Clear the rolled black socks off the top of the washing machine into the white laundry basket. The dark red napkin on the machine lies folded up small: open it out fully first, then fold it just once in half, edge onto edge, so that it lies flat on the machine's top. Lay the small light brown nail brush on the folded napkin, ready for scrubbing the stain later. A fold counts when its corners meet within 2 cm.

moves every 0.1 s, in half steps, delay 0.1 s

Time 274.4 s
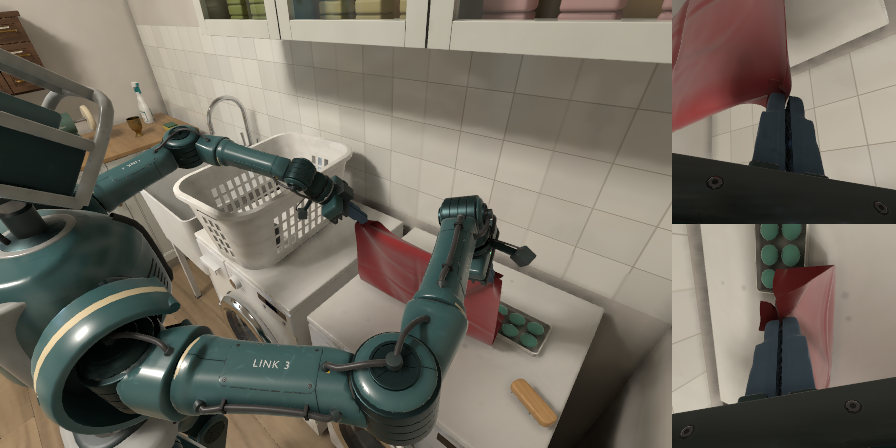C535 R569629371543588521459540418001e510584294 L508630429564575517503476597002e402575442

R450582447489488505500e488512450 L448584448502516521500
R450582447489488505500 L450582447503518519500
R450584447489490505500 L450584447505522518500
R450584447491490504500 L453582448507526517500
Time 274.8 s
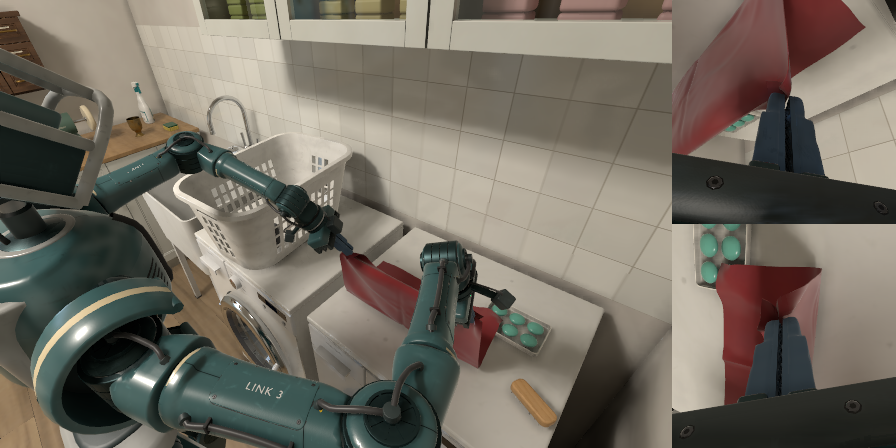C535 R558646360539591517465532412001e508588283 L497648418554583511518476595002e403579443

R451584449491490504500 L451584449508528516500
R451584449491490504500 L451584449508530516500
R451584449492490503500 L451586449508530516500
R451582449492490503500 L452582450508528516500
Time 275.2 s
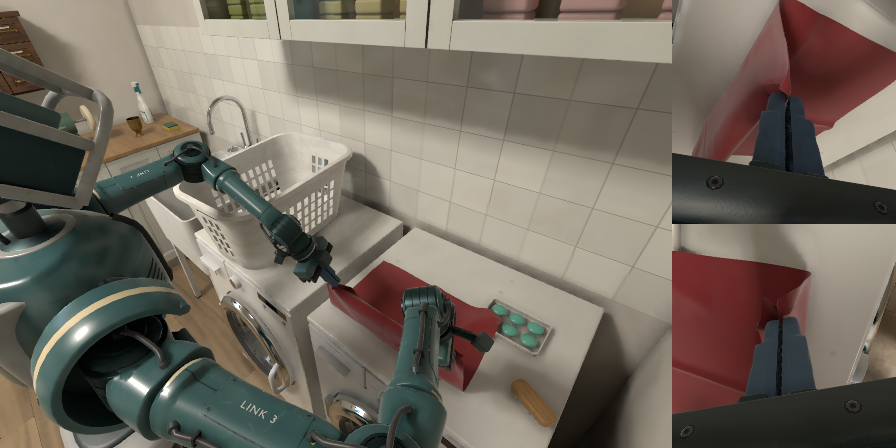C535 R548664349535593514471525408001e504591275 L487665407545589506540474588002e404585442

R455578451492492503500 L453580452508528516500
R458572456492494503500 L458572456507526514500
R462564461493496504500 L462564461506522513500
R469550468494496506500 L469550468505518511500
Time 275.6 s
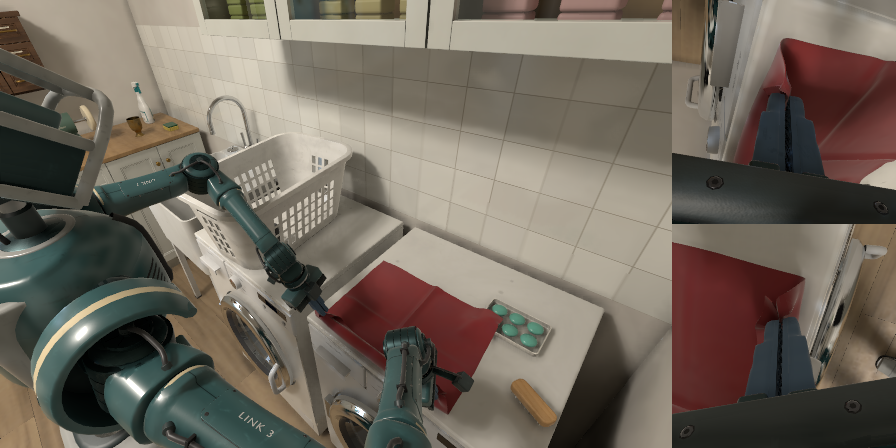C535 R539680339533594511475520405001e502594269 L477681398536593503559475577002e408591438

R476538475 L476538475504514509500
R485526481497500502500 L484526484502510506500
R489516488 L489516491501506504500
hold
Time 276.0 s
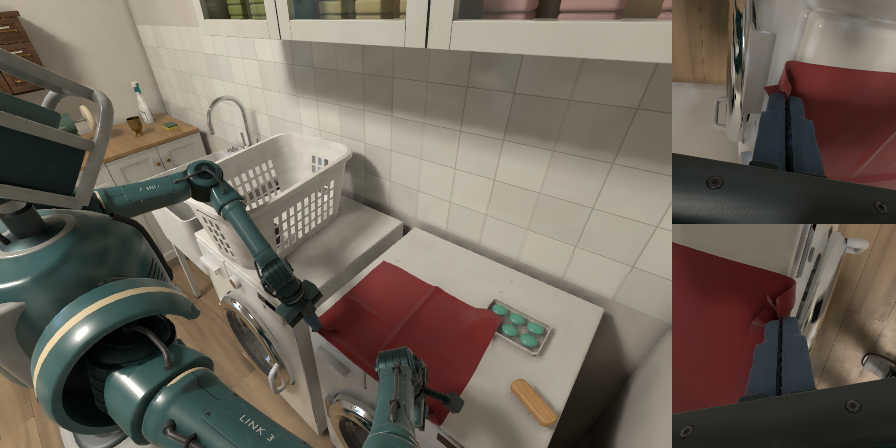C535 R534687334530595509476516404001e501595268 L473689393531595502567477570002e410595435

L499502498
hold
hold
R500500500
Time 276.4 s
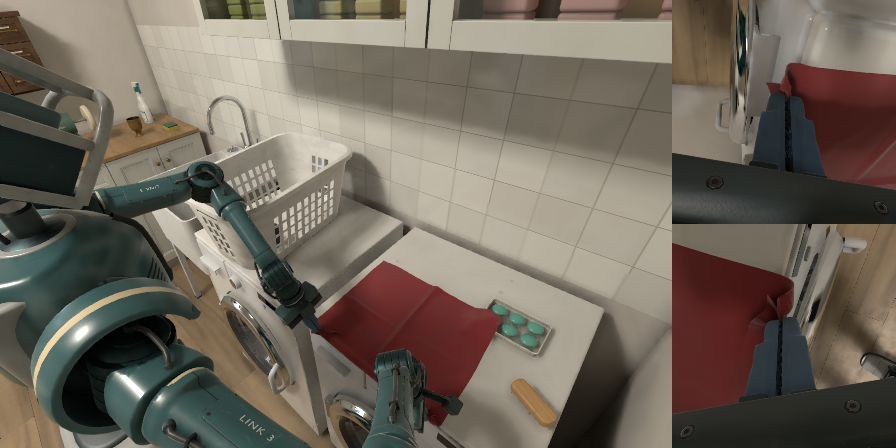C535 R534688334530595508476516404001e501596268 L473689393531595502568477570002e410596435

hold
R497500495 L495500496
R491498490499500503500 L489498491499502503500
R484494480498502504500 L479494483
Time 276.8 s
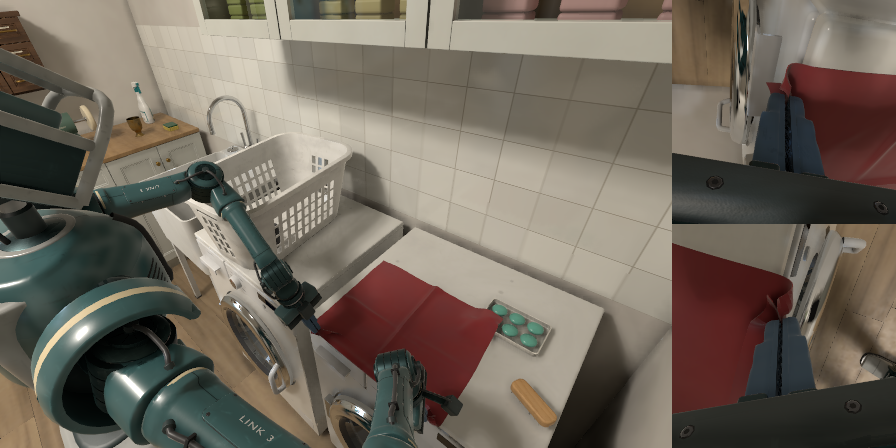C535 R533688333530595508476516404001e500595267 L472689392530595501568477570002e410596435

R479488473498504504500 L474488479498500504500
R479474473501510504500 L474474479496496505500
R484458477503518505500 L479460483496490505500
R493442486505526504500 L486442490495482503500
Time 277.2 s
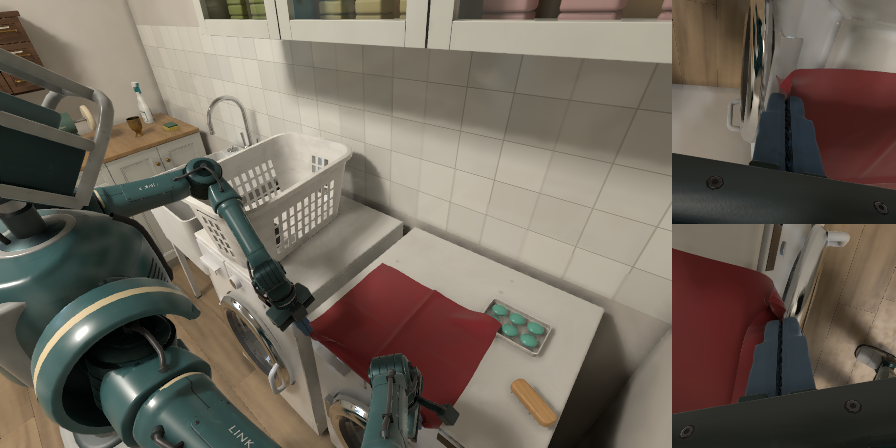C535 R529684328527596507470515406001e497594263 L467685388528596500568481571002e410594436

R498432494505532504500 L493432497492476503500
R503426501508536504500 L501426504492472503500
R505428504508536504500 L503428505492472503500e490456509
R508432504509536503500 L504432507494474502500e490456507
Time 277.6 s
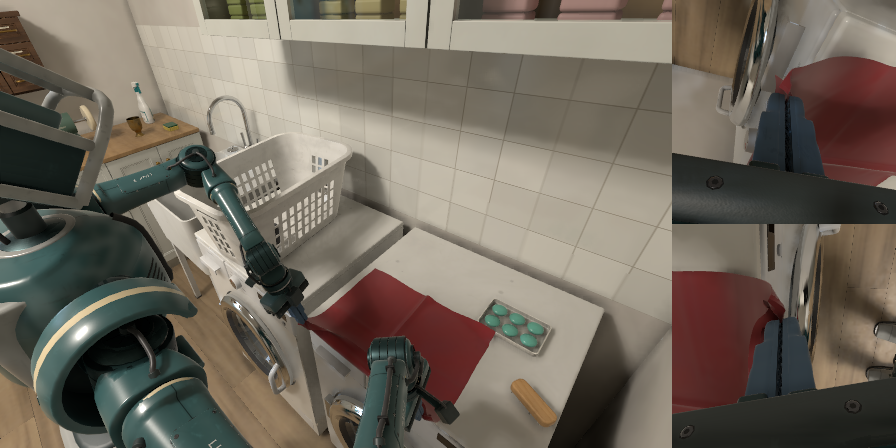C535 R529669327526596506449519416001e493591257 L466671387526596500554485583002e408586438

R509436506509538503500 L506438508494476502500
R509442506509538503500 L506444508494476502500
R508444509509538503500 L508444509496478501500
R508448509508538502500 L508446509496478501500
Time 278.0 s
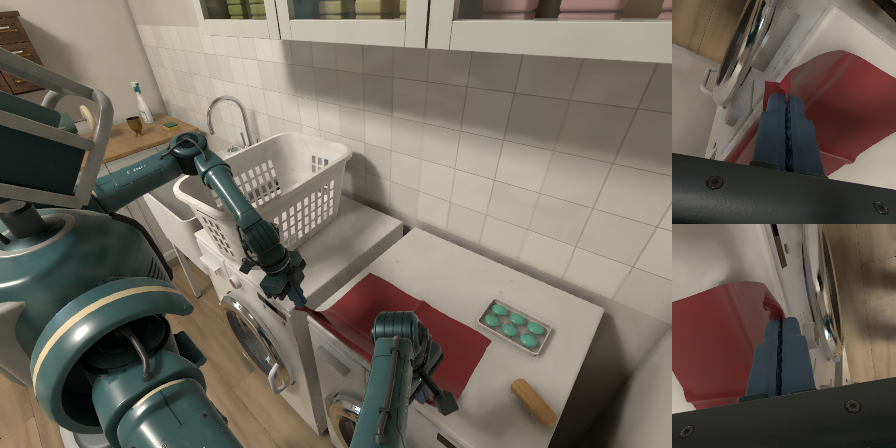C535 R530656329525597506428523434001e492589255 L467658389526597500538490592002e406578439

R508448509508536502500 L508448509496478501500
R508452509508532502500 L507452507496480501500
R507460507508528502500 L506458506496482501500
R505472504506522501500 L503470505496488501500
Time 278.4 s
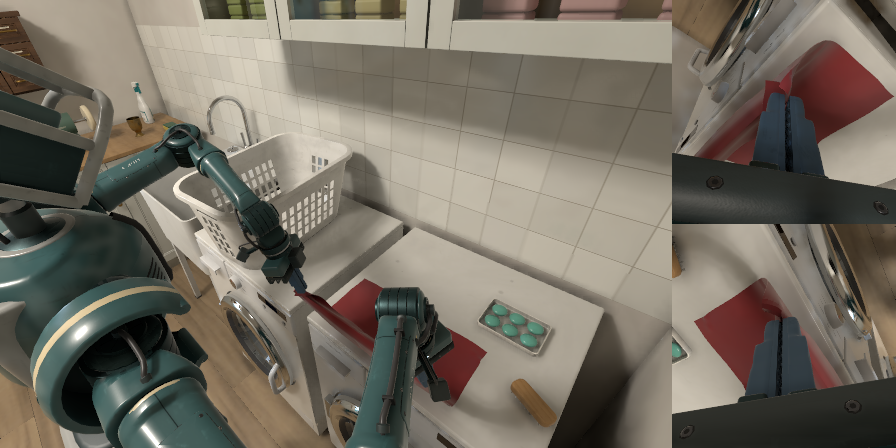C535 R532646330526596506414526456001e492589256 L469647390526597501524493597002e404573440

R504480502503514501500 L502482503497492499500
L502492503
R501498502500502500500
hold
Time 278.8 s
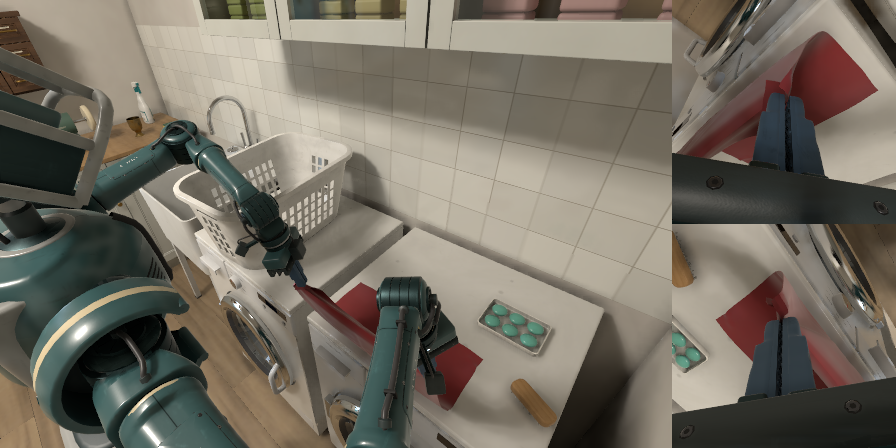C535 R532642331526596506410526464001e493588257 L470644391526597501519494598002e403571440

hold
hold
hold
hold
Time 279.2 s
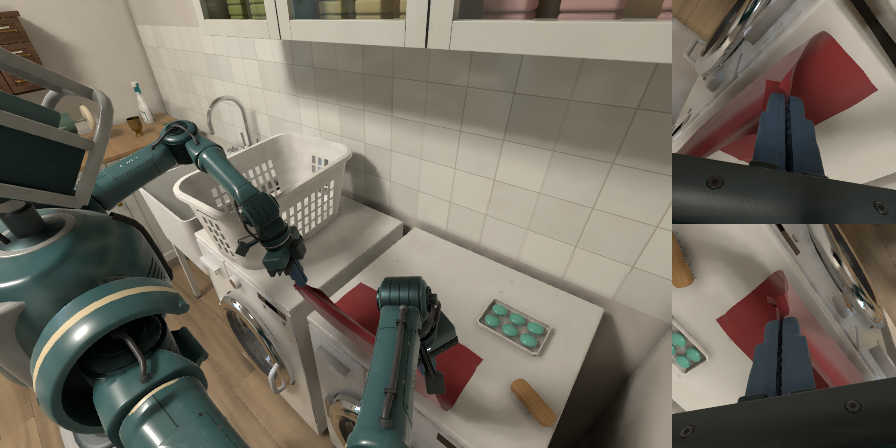C535 R532642331526596506410526464001e493588257 L470644391526597501519494598002e403571440

hold
R506506506501504502500 L505506504499496503500
R515512512501508504500 L511512509499492506500
R527524523501512509500 L523524520498488508500
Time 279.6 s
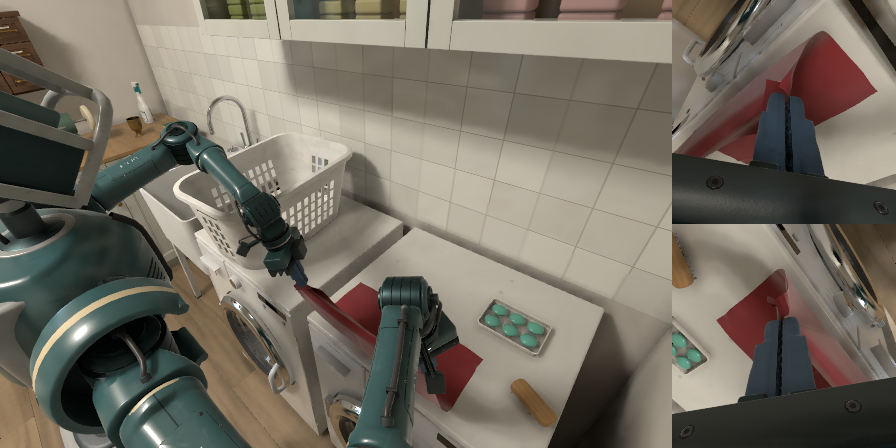C535 R533643332525597506410526466001e493588257 L470645391525597501518495598002e403571440

R537532533502516513500 L532532529497482509500
R546542544502520513500e541500561 L539542536496478512500e509518492
R552550549502522513500 L545550542496478512500e525542480
R555552552504522509500 L550554546498480508500e526548478
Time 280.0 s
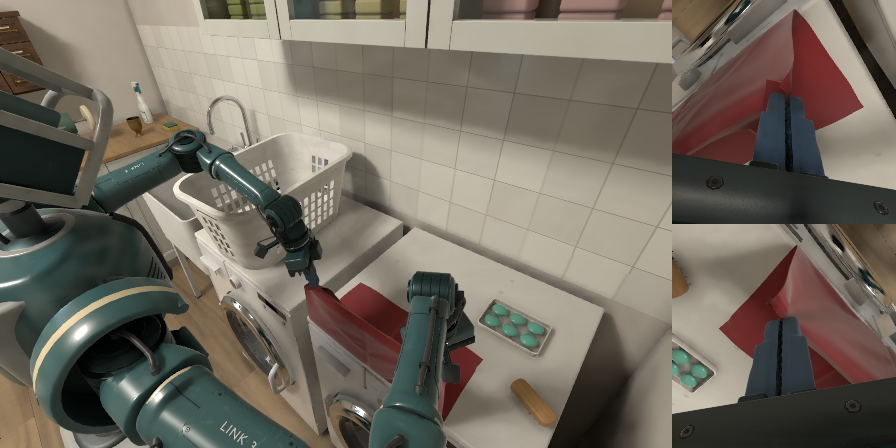C535 R541650339517598504404518477001e500589267 L477652398517599501505498600002e407576438

R552558552503518505500e533516574 L550558549498482504500
R549560551504516502500e527514569 L549556551498484501500
R546560551503512501500 L549558551500488500500
R544560547503510501500 L545560549501490497500
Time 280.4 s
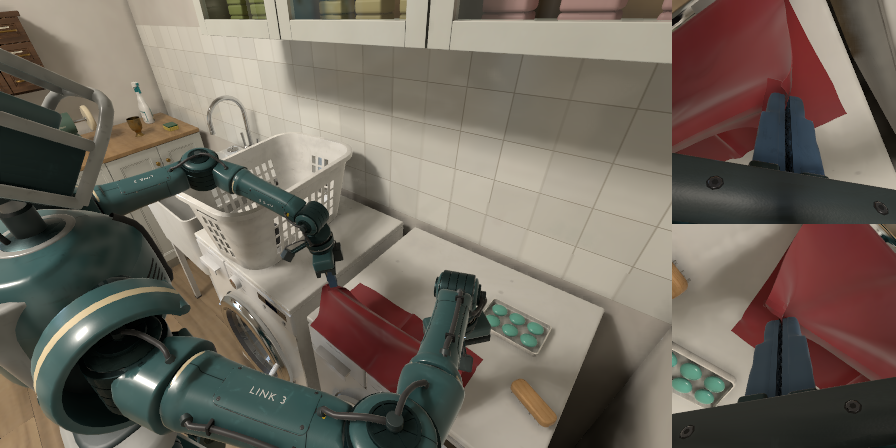C535 R552663350513599505401514490001e507592282 L487664408513599501492500600002e412586433

R540558545503510501500 L542556544501490494500
R535552537502508499500 L535552537503492493500
R527544530502506499500 L529544529503494493500
R519532521 L520532523501496494500
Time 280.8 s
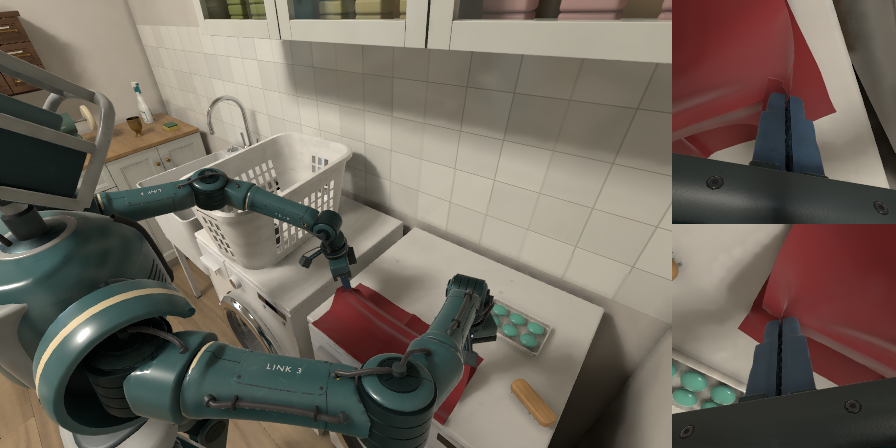C535 R560674359513599505401513497001e510597297 L495675417516599503486499599002e416597427

R512520514 L513520513
R506508506 L507508507501500497500
L503502501
hold
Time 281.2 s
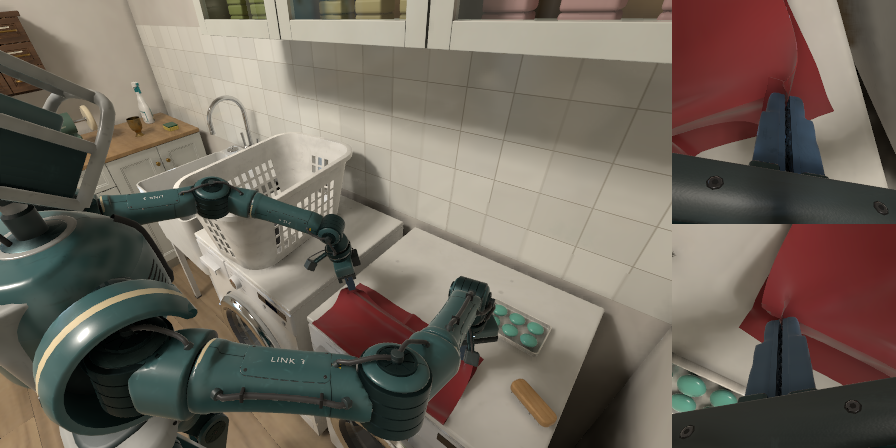C535 R562677361513599505401513497001e511600302 L498679419518598503485499599002e417601424

hold
R500500500
hold
hold
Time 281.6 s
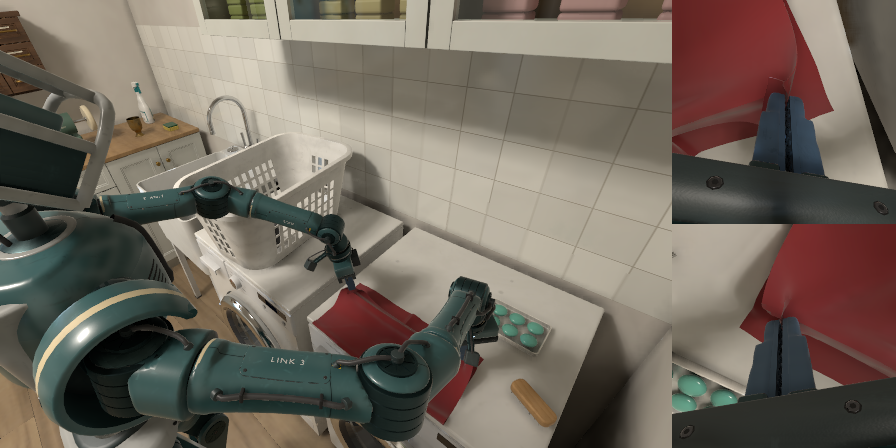C535 R562677361514599505401514497001e511600302 L498679419518598504485499599002e417601425

R504502502503502493500 L501502502502500499500
R507502503505502487500 L504504502502500496500
R509504506507500478500 L506506501504500495500
R511504509507500471500 L507508503506500494500
